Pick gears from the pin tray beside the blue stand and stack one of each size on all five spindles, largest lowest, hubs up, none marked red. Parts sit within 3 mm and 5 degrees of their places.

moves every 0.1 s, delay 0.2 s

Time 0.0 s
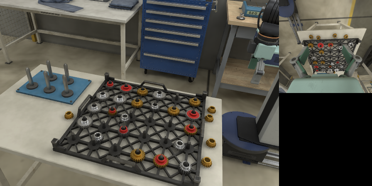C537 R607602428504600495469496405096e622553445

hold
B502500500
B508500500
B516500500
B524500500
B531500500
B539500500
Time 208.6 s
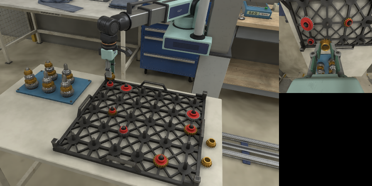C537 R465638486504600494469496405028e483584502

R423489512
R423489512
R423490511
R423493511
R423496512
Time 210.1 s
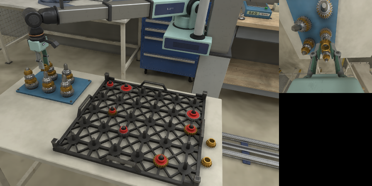C537 R388640498504600494469496405028e411585508

R500519500
R500520500
R500519500
R500516500
hold
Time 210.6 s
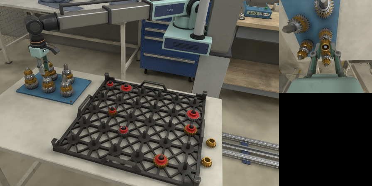C537 R388647498504600494469496405028e410592508

R500505500
hold
hold
R500502500500500500515
hold
hold
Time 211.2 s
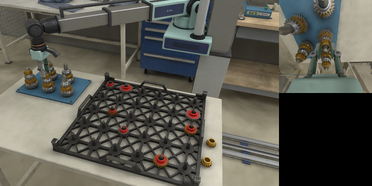C537 R388649498503600494469496405028e410594508

hold
hold
hold
R500497500
R500491500
R501482500
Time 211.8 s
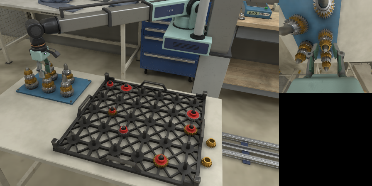C537 R388649498503600494469496405043e410594508

R502473499
R510470496
R523473490
R539481483
R553489477
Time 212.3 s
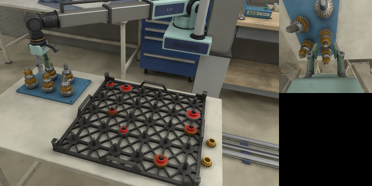C537 R390640497503600494469496405043e413586508

R562495474
R568498471
R569500470
R570501470
R570503470
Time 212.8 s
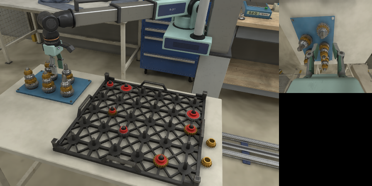C537 R413638487503600494469496405043e435584499

R571505470
R571507470
R570509471
R569510471
R568510471
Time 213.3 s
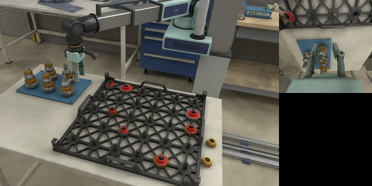C537 R441639475503600494469496405043e460585490

R568509470
R568509469
R569509469
R569509469
R569510469
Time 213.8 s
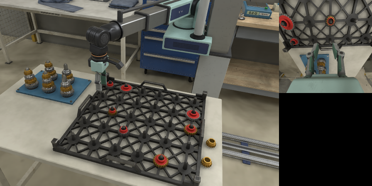C537 R468643463503600495469496405043e485589480

R569510469
R569510470
R569510470
R569509471
R570509471
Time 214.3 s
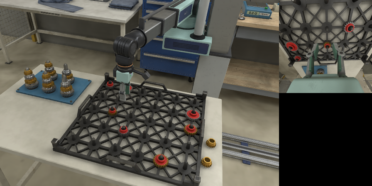C537 R498648450503600495469496405043e508592470

R570510471
R570511471
R570511471
R570511470
R570510470
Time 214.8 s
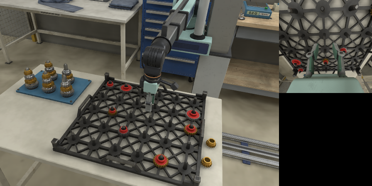C537 R523651439503600494469496405043e532596460

R570510470
R570509470
R570509470
R570509470
R570510470
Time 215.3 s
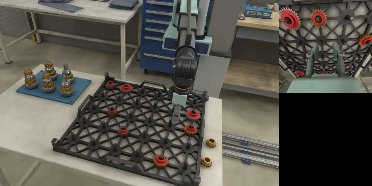C537 R550655427503600495469496405043e556599449

R568510471
R563509473
R552508478
R539506484
R524504490
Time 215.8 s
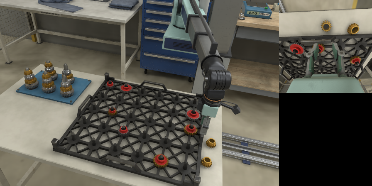C537 R578659416503600494469496405043e578602438

R513502495
hold
hold
hold
R500507500500500500503
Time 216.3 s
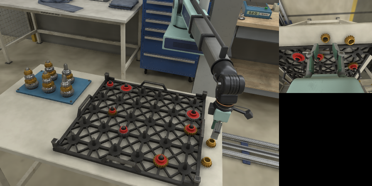C537 R582660414503600494469496405043e584603436

R500515499500500500503
R500526499500500500503
R500533499500500500503
R501532500500500500495
R501525501
hold
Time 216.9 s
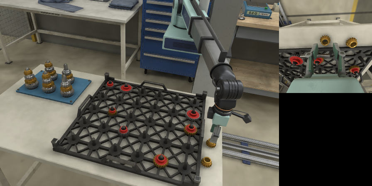C537 R582669414503600495469496405046e584611436

R500507501
hold
R500501500500500500475
hold
hold
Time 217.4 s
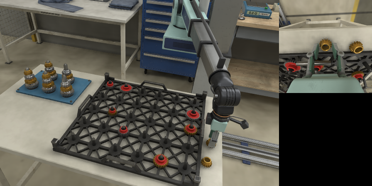C537 R582673414503600494469496405038e584615436

hold
R500499500
R500493500
R500485500
R500470500
R500460500
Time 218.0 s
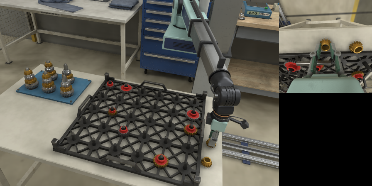C537 R582671414503600494469496405028e584613436

R500459500
R500466500
R500479500
hold
hold
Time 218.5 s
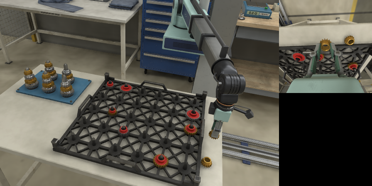C537 R582657414503600494469496405028e584601436

hold
hold
R494499503
R488498508
R475496515
R463493523
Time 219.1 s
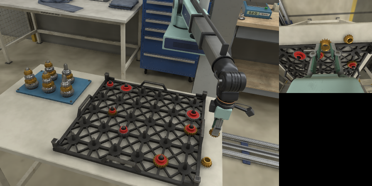C537 R581657414503600494469496405028e583600437

R451492530
R443491536
R438491538
R436491539
R435491539
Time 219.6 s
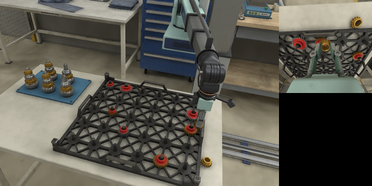C537 R563654426504600494469496405028e566598448

R435490539
R435490539
R435490539
R435490539
R435490538
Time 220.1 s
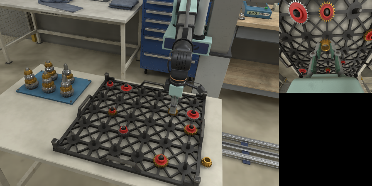C537 R534650442504600494469496405028e544595463

R435490538
R435490538
R435491539
R436491539
R436491539
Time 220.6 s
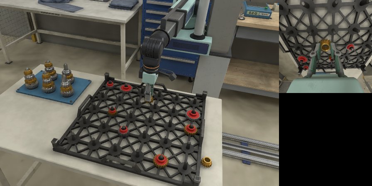C537 R509646457504600494469496405028e522591476

R436490539
R435489539
R435489539
R435490539
R435491539
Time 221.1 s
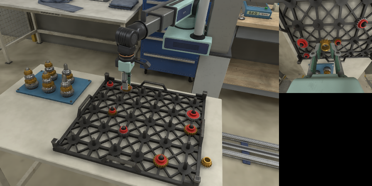C537 R486642471504600494469496405028e501588490

R435491539
R435490540
R435490540
R434490540
R434491539
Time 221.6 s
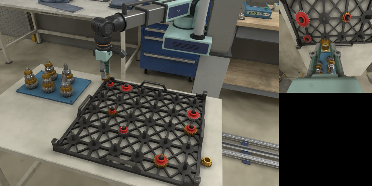C537 R460639487504600494469496405028e478585503

R434491539
R435490539
R435490539
R436490539
R436492538
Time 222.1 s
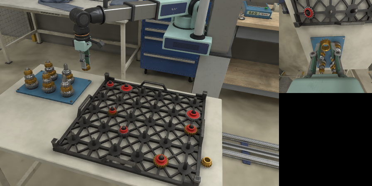C537 R434635502504600494469496405028e455582515

R440496536
R445501533
R458510526
R472518518
R485522510
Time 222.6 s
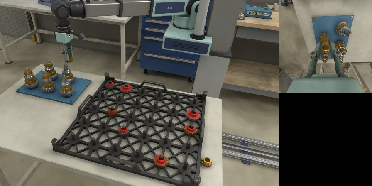C537 R411634516504600494469496405028e434581526

R493521505
R497520502
R499519500
R500519500
R500519500
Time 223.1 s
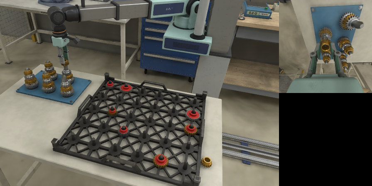C537 R407643518503600494469496405028e431588528

R500518500
R500515500
R500510500
hold
hold
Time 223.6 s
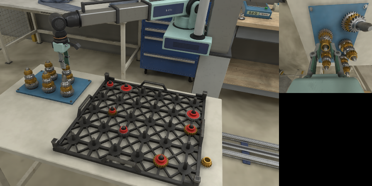C537 R407649518503600494469496405028e431594528

hold
R500500500
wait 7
R500500500500500500515
hold
hold
hold
hold
hold
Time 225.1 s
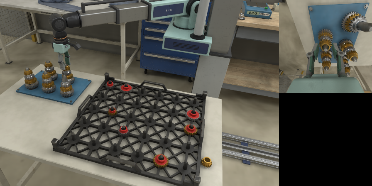C537 R407649518503600494469496405043e431594528

R500499500
R500495500
R500488500
R501478499
R505471497
R515472489
R526478480
